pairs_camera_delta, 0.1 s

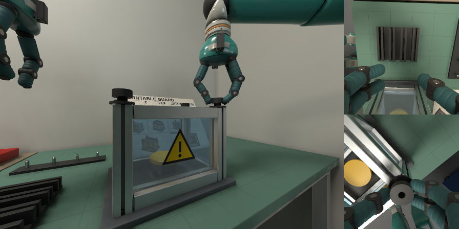R 114 -41 289, 0 100 0, 97 0 -22, 24, tips 0 -22 145, 12 19 146, -12 18 146. L -267 -67 191, 0 100 0, -42 0 91, 43, tips 0 31 145, 12 -30 146, -12 -30 146. Base. Head -17 0. Camera 170, 0 -100 0

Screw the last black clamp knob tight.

R: position x=+2 y=-1 z=+1 rotation rx=-0.1 ry=+13.9 rz=-0.3 grip=-15 thumb thumb_x=+0 thumb_y=+12 thumb_z=-4 index index_x=+0 index_y=-7 index_z=-2 middle middle_x=+0 middle_y=-5 middle_z=-1 | L: position x=+0 y=+0 z=+0 grip=+1 thumb thumb_x=+0 thumb_y=+1 thumb_z=+0 index index_x=+0 index_y=+1 index_z=+0 middle middle_x=+0 middle_y=+1 middle_z=+0 | base forward=+0 left=+0 turn_left=+0.0 | head pan=+0.2 tilt=+0.0
